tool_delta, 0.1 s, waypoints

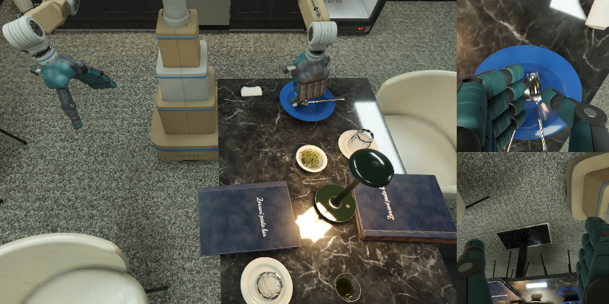R -471 737 643, 30 95 -8, 22 1 97, 156, tips 0 -96 181, 43 93 184, 14 93 184, -14 93 184, -43 93 184. L 310 802 767, 0 100 1, -34 -1 94, 26, tips 0 27 180, 43 -24 184, 14 -24 184, -14 -24 184, -43 -24 184. Camera 1630, 2 86 51, 100 -2 0

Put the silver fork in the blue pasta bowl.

R501500500500500500500t500500500i500500500m500500500r500500500l500500500 L500500480499499500499t500500500i500501500m500500500r500501500l500501500
